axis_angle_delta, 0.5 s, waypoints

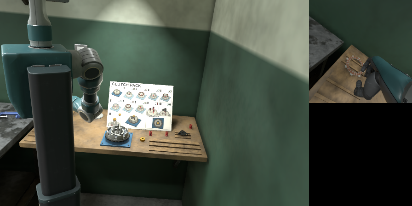R 638 -125 83, 9 -2 -100, 86 -51 8, 16, tips 17 25 107, 17 69 107, 6 43 74, -10 40 66, -21 39 60. Base. Camera -864 105 757, 78 -50 -38, -51 -86 9

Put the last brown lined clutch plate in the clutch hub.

position: 3.5 -1.1 -4.7; rotation: 0.08 0.98 -0.16 5.5; gripper: 1.7; thumb: 0.0 0.0 0.0; index: 0.0 -0.1 0.0; middle: 0.0 0.0 -0.1; ring: 0.0 0.0 0.0; little: 0.0 0.0 0.0
base: 0.0 0.0 0.0
